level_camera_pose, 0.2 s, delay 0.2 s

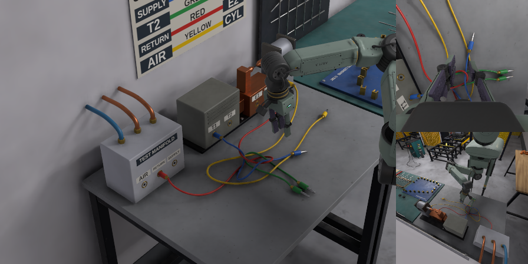R 224 1135 1519, 15 98 12, 60 1 -80, 29. Base. Camera 2048, -2 60 80, 100 4 0
R556784630515598512560501420029 B500500500

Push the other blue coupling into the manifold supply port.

R564791629517598506537500407029
